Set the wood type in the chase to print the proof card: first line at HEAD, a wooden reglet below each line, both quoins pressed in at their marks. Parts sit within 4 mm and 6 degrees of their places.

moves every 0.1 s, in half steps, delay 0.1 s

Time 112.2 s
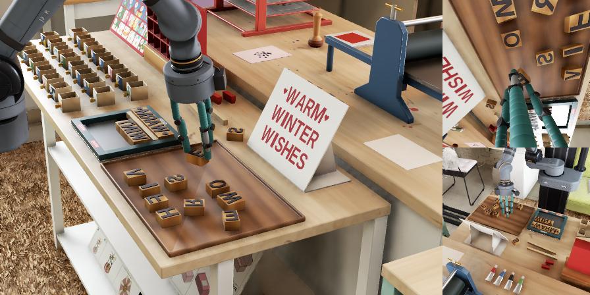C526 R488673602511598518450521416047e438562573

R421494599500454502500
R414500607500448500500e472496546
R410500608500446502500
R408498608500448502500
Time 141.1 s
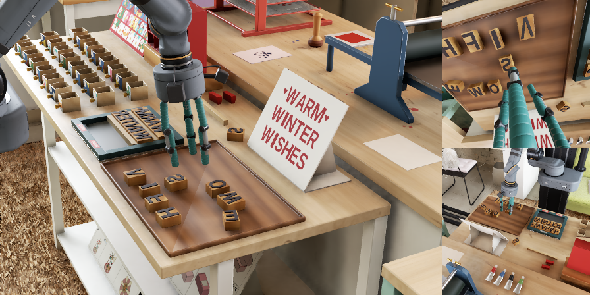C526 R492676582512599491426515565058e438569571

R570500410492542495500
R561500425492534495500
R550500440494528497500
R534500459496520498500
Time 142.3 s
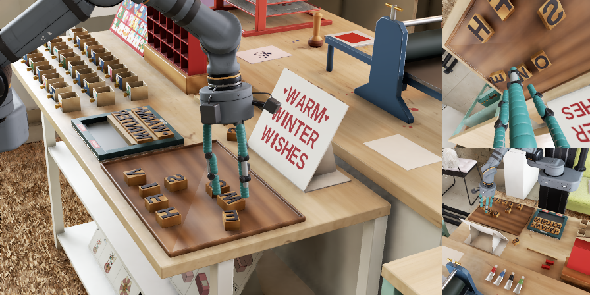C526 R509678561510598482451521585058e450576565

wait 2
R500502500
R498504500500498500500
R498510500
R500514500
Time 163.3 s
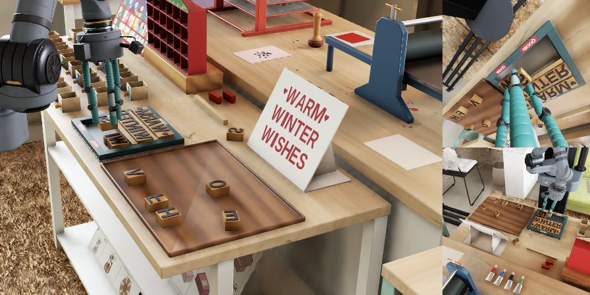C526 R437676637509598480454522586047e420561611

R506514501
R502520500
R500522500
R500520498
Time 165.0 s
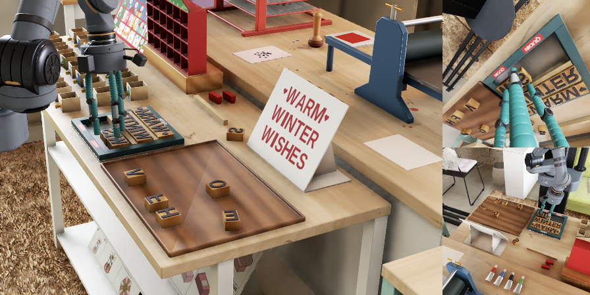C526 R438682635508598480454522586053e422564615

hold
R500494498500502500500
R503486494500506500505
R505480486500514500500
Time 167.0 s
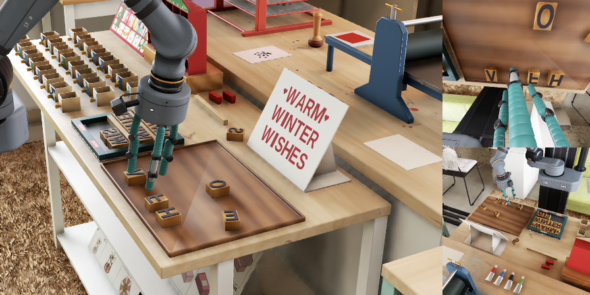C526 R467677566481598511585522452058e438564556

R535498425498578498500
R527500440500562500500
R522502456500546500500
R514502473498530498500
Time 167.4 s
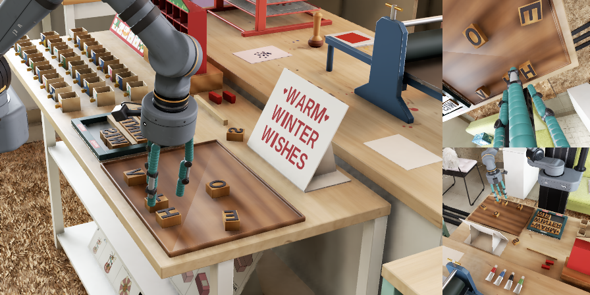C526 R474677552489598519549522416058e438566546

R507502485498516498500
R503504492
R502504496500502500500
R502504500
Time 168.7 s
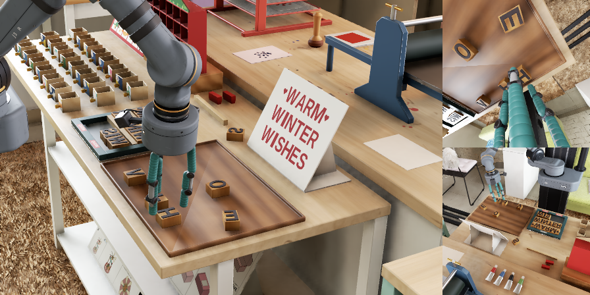C526 R475680552490598518546520414058e440568545

R500510500
R500506498500500500487
hold
hold
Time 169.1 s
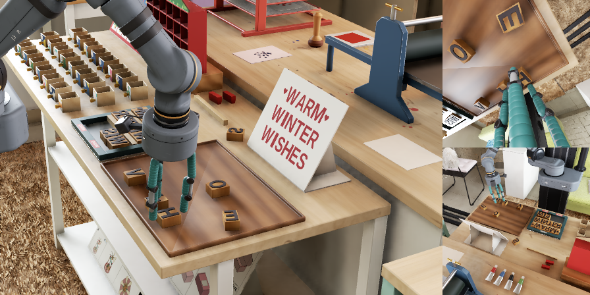C526 R475683551490598518546521414054e440569545

hold
R500498500500500500494
R500492500
R500484502
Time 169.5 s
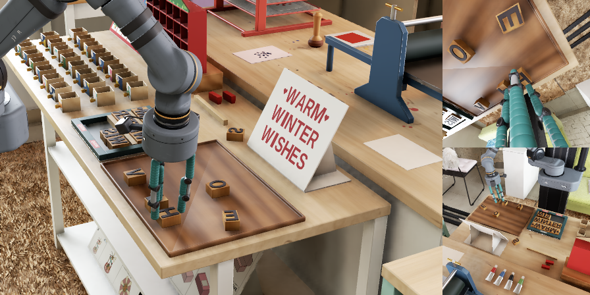C526 R475682551490598518546521414047e440569545

R498472504500496500500
R495464508500492500505
R492464517500484500500
R485468529500474500500
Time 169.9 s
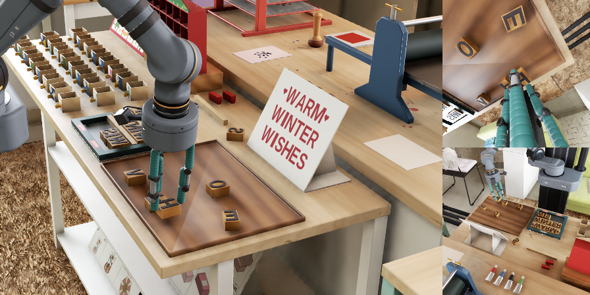C526 R474676553490598517550520416047e437565547

R478480546500456502500
R470492562500440502500
R463500579500426502500
R458500589500414500500
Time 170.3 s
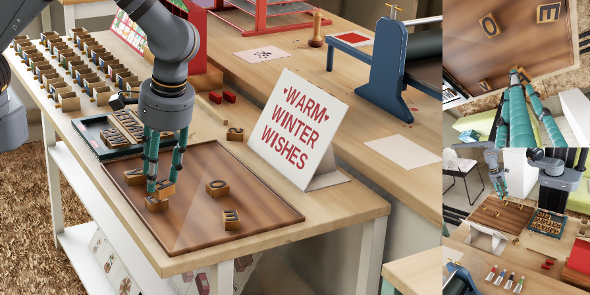C526 R469672564484598512577520440047e435561556

R455500596500406502500
R453500600500402502500
R453500602500402502500e487498577
R453500602500402502500
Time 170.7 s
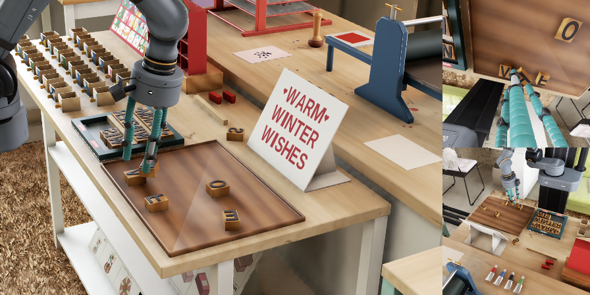C526 R459672585480598498598521507047e433559573

R453500600502402502500
R457500603502402502500
R457500603500402502500
R455500600500404500500
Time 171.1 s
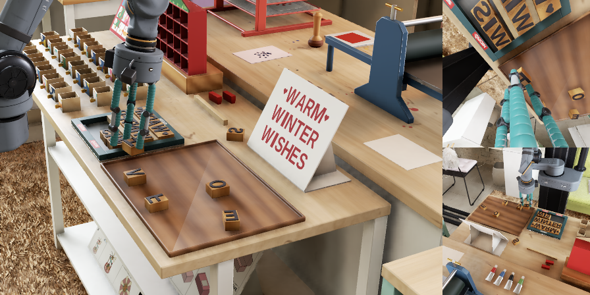C526 R449672607486598484565522573047e429559591

R455500600502404500500
R457500601502406502500
R462500593500414502500
R467500581500424500500e471512552
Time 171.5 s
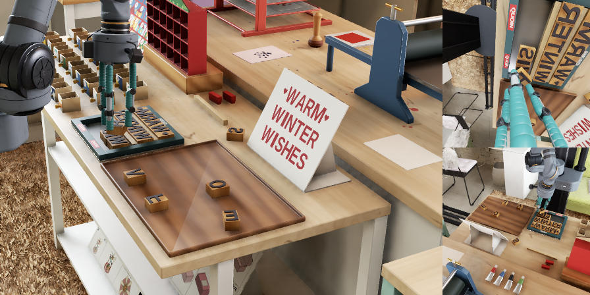C526 R439672629500597478500522597047e423559608

R474500564502440500500
R480502546502456500500
R489508531502470500500
R494512518500484500500
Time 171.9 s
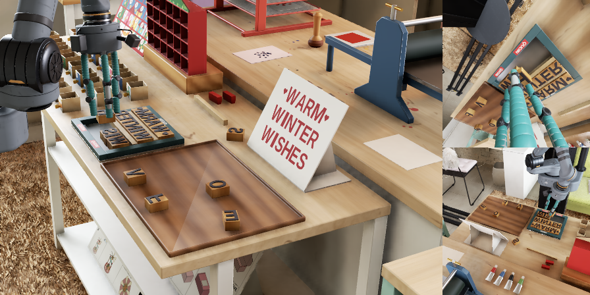C526 R434673642509597480459522589047e419561615

R495510508
R498508502502498500500
hold
hold
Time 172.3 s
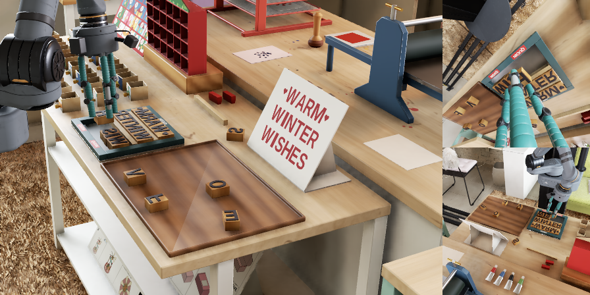C526 R433675644510598480455522586047e419562616

R502500500
hold
hold
hold
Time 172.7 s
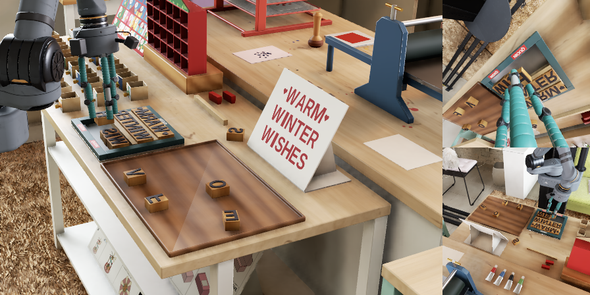C526 R434675644510598481455522586047e419562616

R502504500500500502500
R504508498
R504514498502500502500
R500520498
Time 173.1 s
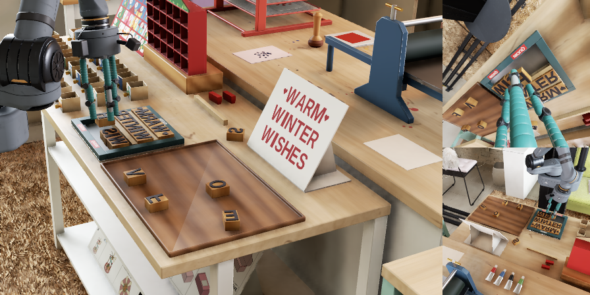C526 R434677643508598481454521587047e420563616

R498524500
R500522500
R500516500
R502510498
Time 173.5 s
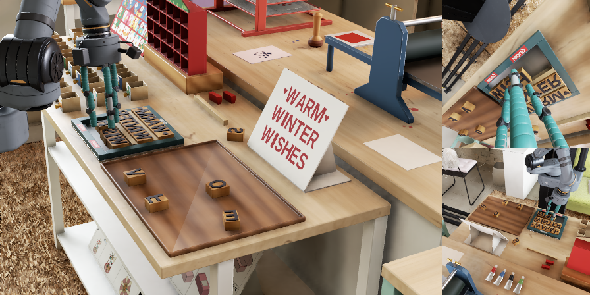C526 R434681643508598481454521587047e420565619

R502504496
R503502494
R500502496
R500504498
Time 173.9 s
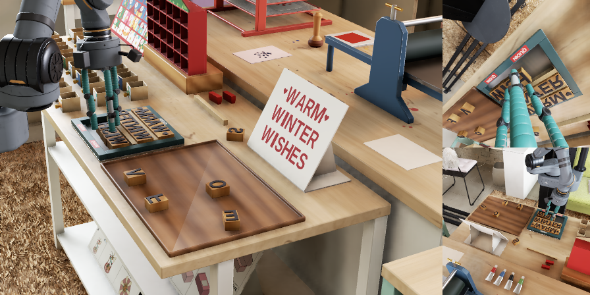C526 R434682643508598482454520587047e420565618

hold
hold
hold
R500500500500500500514
R500500500500500500506
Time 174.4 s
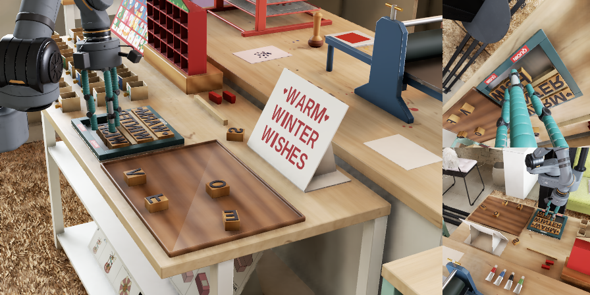C526 R434683642508598481454520587050e420565619

hold
hold
R502496500
R502490496
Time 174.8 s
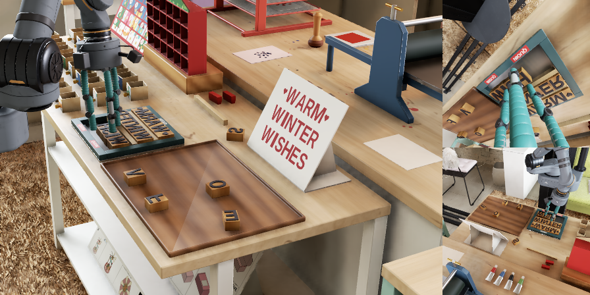C526 R435682642508598481454520587053e421565618

R507482489500504500505
R514476479498512500500
R525476464500520500500
R539484447500530500500
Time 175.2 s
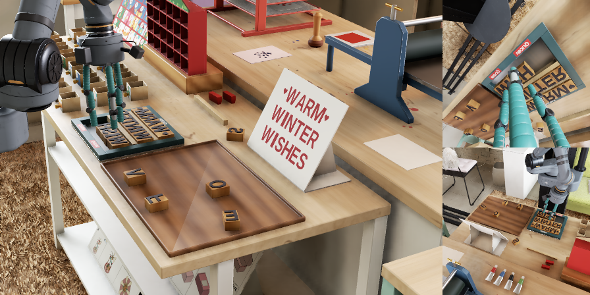C526 R438678638507598481462520590058e422562613

R551492426500540500500
R562498413500548500500
R569498402498554500500
R574500394498560500500e540504431
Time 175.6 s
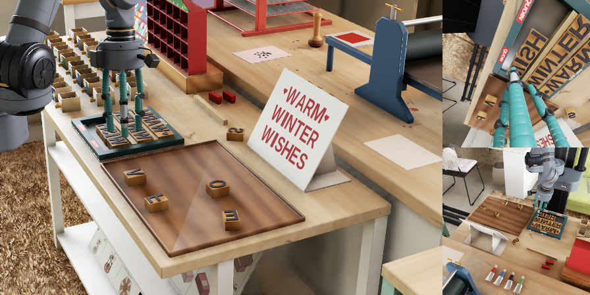C526 R451676619499598480496520598058e430560601

R576500392498562498500e540508431
R576500390498560498500e540508431
R578500391498560498500e542510432
R578500391498560498500e546516434
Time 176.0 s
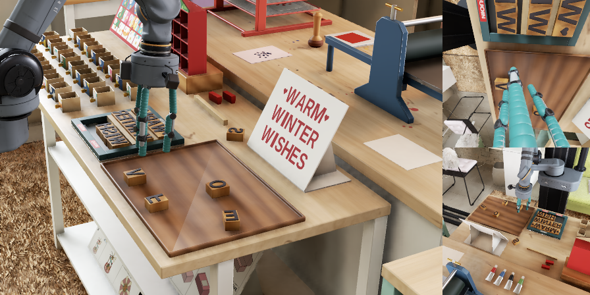C526 R469676593489598482546521586058e440563585

R578500393498560498500e548518436
R578500393498560498500e552526436
R576500392498560498500e548532434
R576500392498560498500
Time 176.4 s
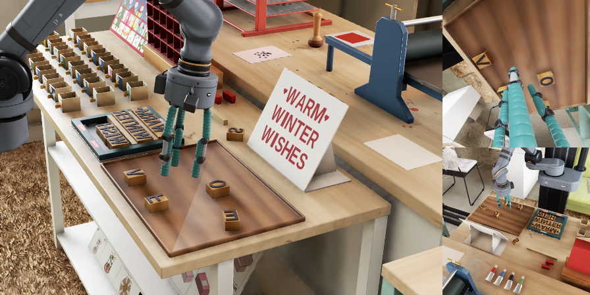C526 R486676569482598489580521556058e451569570

R571500402498556498500
R566500412498550498500
R557500425498542498500
R545502442498532498500
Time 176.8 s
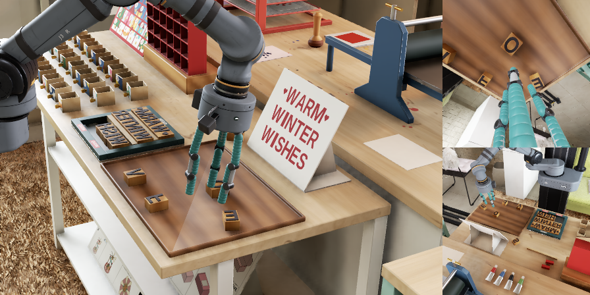C526 R500676550479598496595521523058e461577558

R532502461498522498500
R518504478498512498500
R511504489498506498500
R504504496
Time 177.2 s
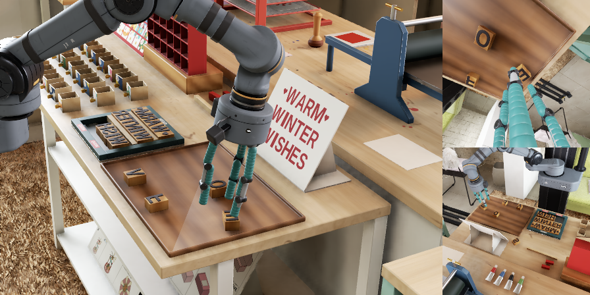C526 R503677546479598497597521515058e465581555

R502504500
hold
hold
hold
R500502500
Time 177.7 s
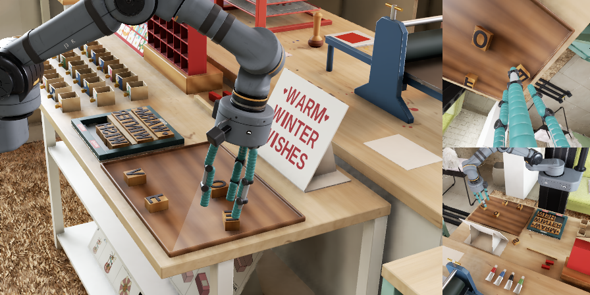C526 R503678546480598497597520515058e465581555

R500506502
R498512502
R498516502
R500516500
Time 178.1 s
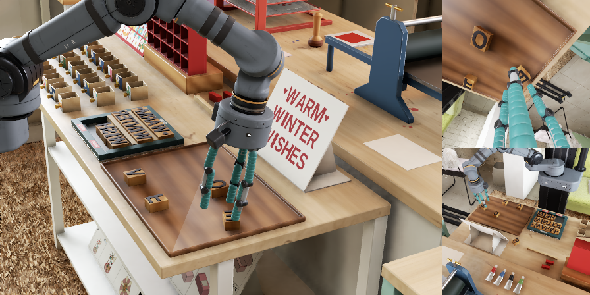C526 R503680546480598497597521515058e465582555

R500516500
R500512500
R500506500500500500487
hold
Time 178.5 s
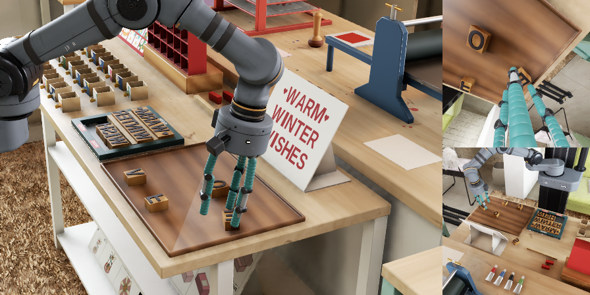C526 R503682546480598497597521515058e466583555

hold
hold
hold
hold
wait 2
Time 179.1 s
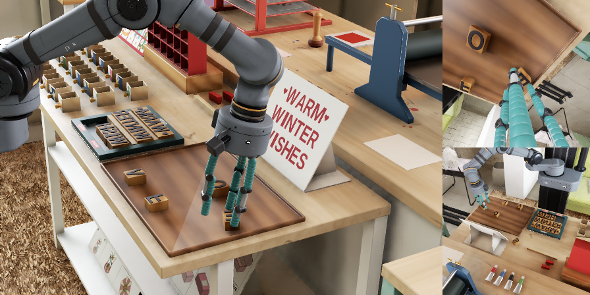C526 R503682546480598497597521515048e466583555

R500502500
hold
R500500500500500500495
R500492500
R500482502
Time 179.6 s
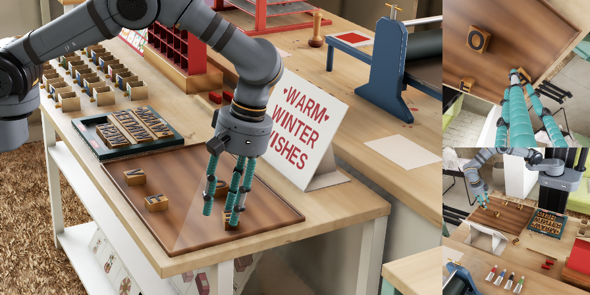C526 R503682546480598497597521515047e466583555

R498470504
R495464506500502500505
R489464515500506502500
R479468528500510502500
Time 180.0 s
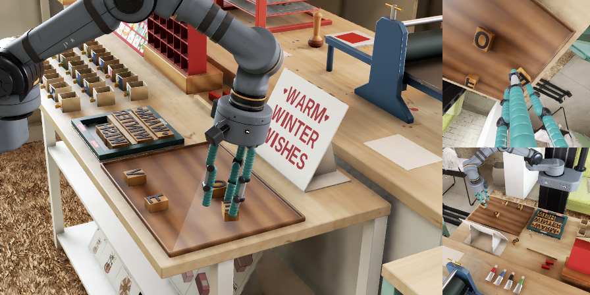C526 R502675548480598497597520513047e463579556

R468480547500514500500
R456492562500520500500e466474519
R447498580502526502500
R437500593502530502500
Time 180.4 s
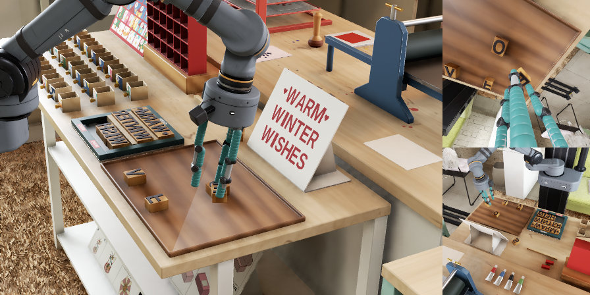C526 R494672559480598499598520501047e456572561

R428500604502532500500
R424500610502534500500
R422498613502538502500
R424498614502538502500
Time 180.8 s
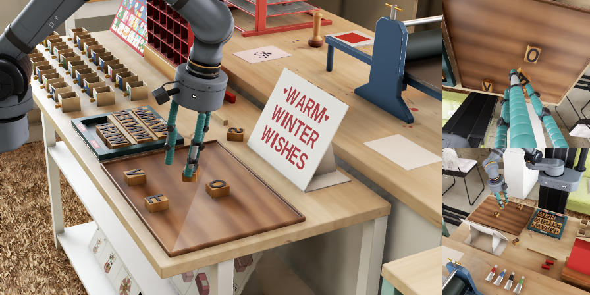C526 R476672585481598505594519472047e445564570

R426500614504536502500
R424500614504536502500
R424500614502536502500e456490540
R421498615502536500500e456490544
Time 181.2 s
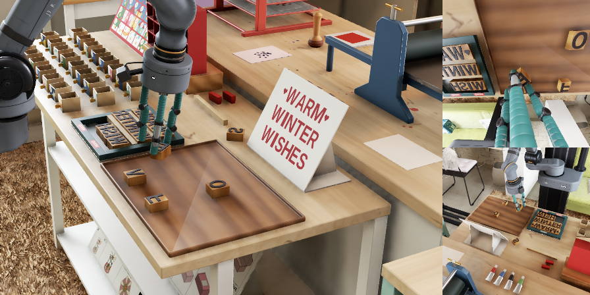C526 R462672606483598509585520450047e435559580

R422498613504536500500e462490545
R426500614504536502500
R426500612502536502500
R428498608502534502500
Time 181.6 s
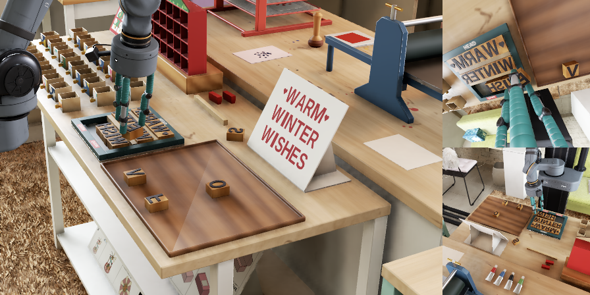C526 R445672631486598514568519429047e427557591

R435498595502530502500
R444498583504526500500
R458498566504520500500
R467500549502514500500
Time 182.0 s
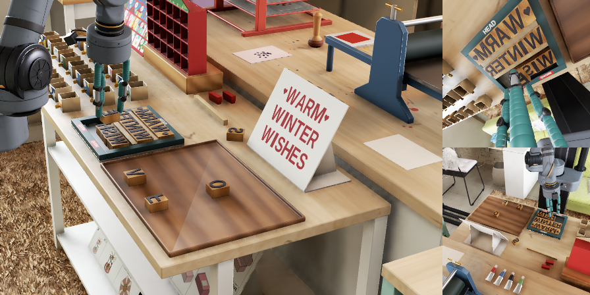C526 R431672650490598517551519416047e422557601

R479506530502508500500
R490512517500506500500
R495512508
R500508504
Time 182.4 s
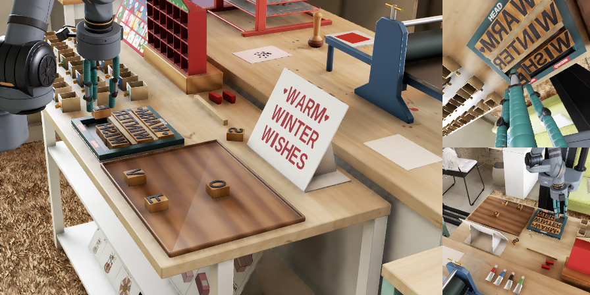C526 R427674656491598517545519413047e421559605

R500504502
R500502500
hold
hold
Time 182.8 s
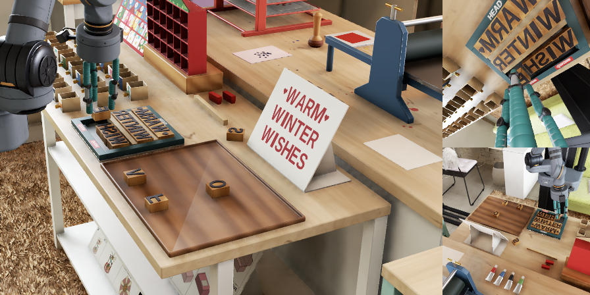C526 R427675656491598517545519413047e421559605

R498504500
R496508500498498500500
R496514500
R500522502498500500500
R500526500
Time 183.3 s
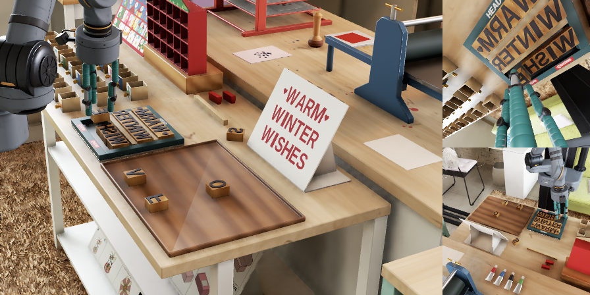C526 R427678656491598516546518413047e422560608

R500524500
R500516498
R502510496
R502504496
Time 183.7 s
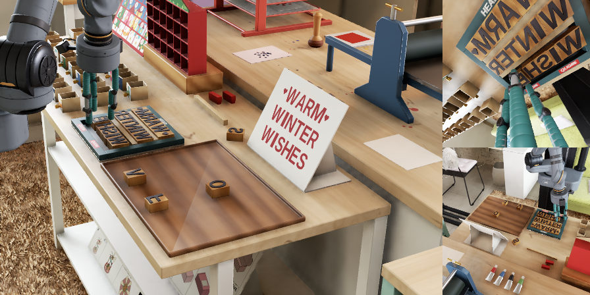C526 R427682656491598516546518413047e422562610

R502502496
hold
R500502500
R500502500
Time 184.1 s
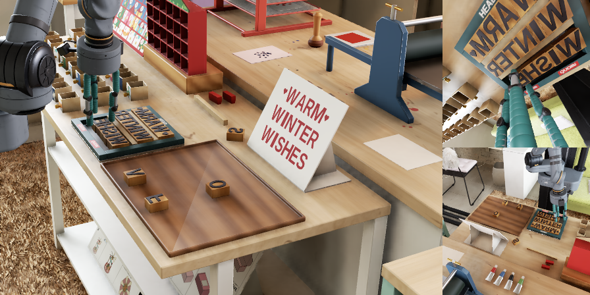C526 R427683655491598516546518413047e423563610

hold
hold
R500502500500500500514
R500502500500500500506
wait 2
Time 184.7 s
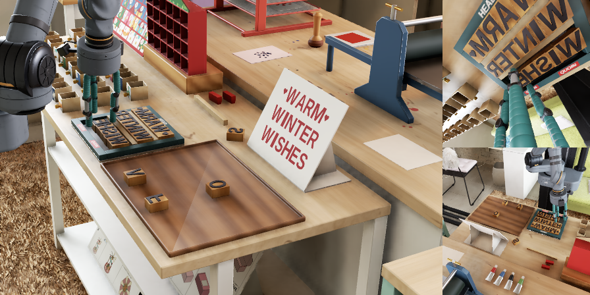C526 R427683655491598516546518413053e423563610

R500496500
R500490500
R504482500
R512476499500502500500
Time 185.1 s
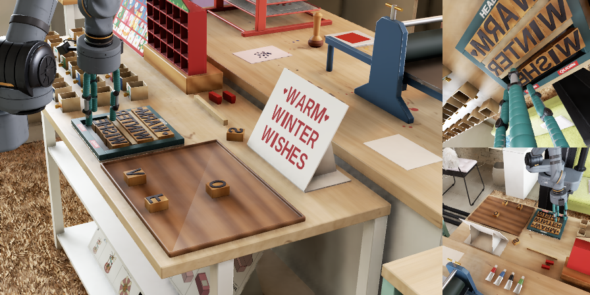C526 R428680655491598516546518413053e422562609

R534476497500508500505
R561482495500514500500
R587490496500518500500e533508485
R613498494500524500500e549518490
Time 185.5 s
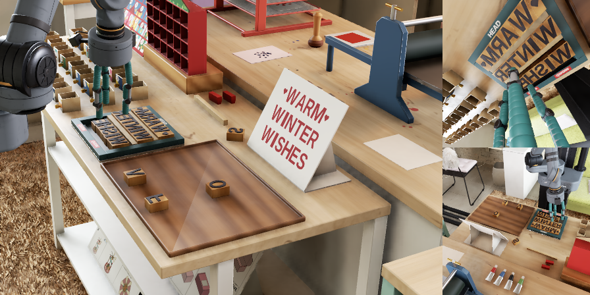C526 R440677655492598517537518409058e427561606

R629500492502528500500e559520491
R633500492502528498500e562522498
R635500492500528498500e562530498
R633500492500528498500e564530502
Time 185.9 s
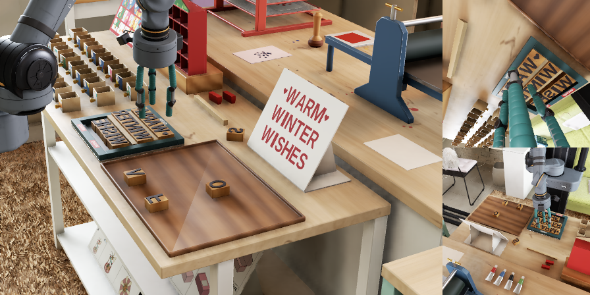C526 R468676653495598519517519403058e441567605

R635502490502528498500e566532500
R633502492502528496500
R625500493500526496500
R609500494500524498500
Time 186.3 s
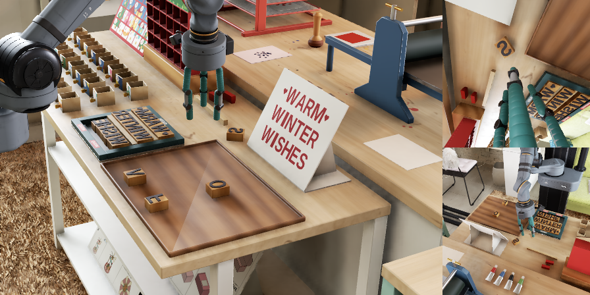C526 R500677651500598520495520402058e456575606

R585504498502518498500
R556508499502512496500
R530510499500508496500
R512508501
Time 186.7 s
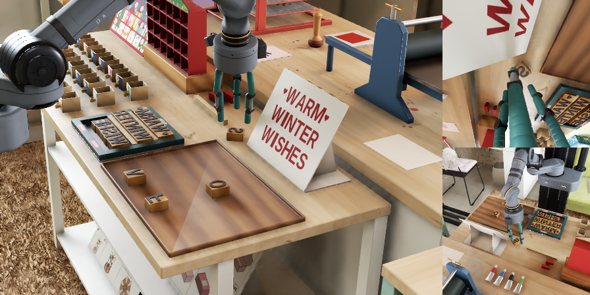C526 R511678650502598521486521403058e464581607

R504506502
R500504502
hold
hold
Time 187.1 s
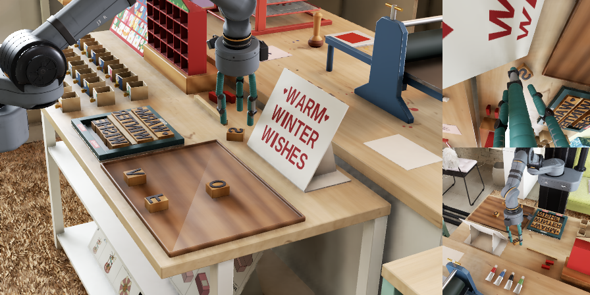C526 R511679651503598521486521403058e464581607

hold
R496502500
R494506499
R496510500
R498514500
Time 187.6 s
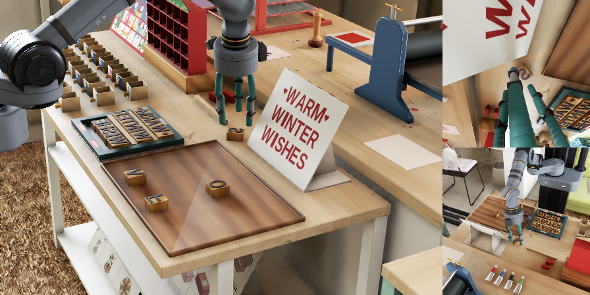C526 R510680650503598521487521403058e464581607

R500518498
R500518498
R500512500
R500506500500500500487
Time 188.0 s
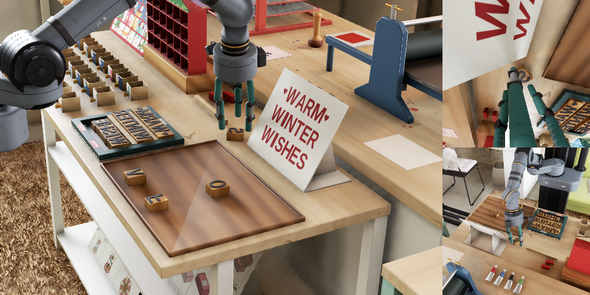C526 R510684650503598521486521403058e465583608

R502502500
hold
R500500500
R500500500500500500490
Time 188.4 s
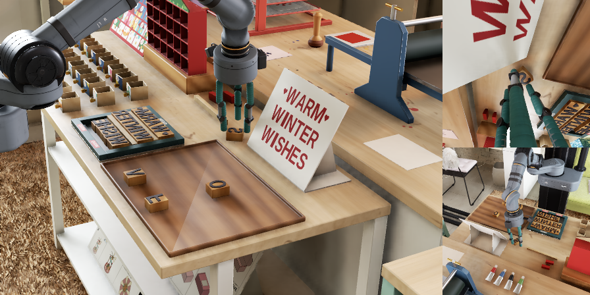C526 R510684650503598521486521403048e465583608

R500492500
R500484500
R494472501500498500500
R486462503500496500500
